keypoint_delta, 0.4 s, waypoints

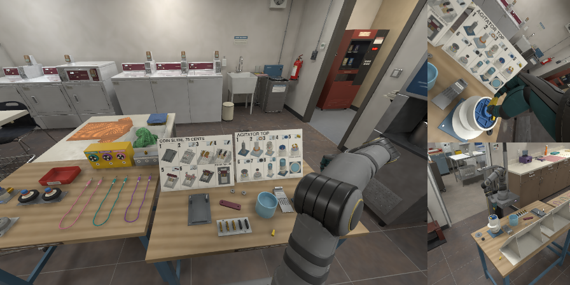R 452 451 449, 0 100 -1, -1 1 100, 11, tips 12 23 105, 13 54 106, 5 37 53. Base. Camera 719, 0 56 83, 100 0 0

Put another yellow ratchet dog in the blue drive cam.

R508547511501501513495501492t501511497i502489497m500500500 B501500500
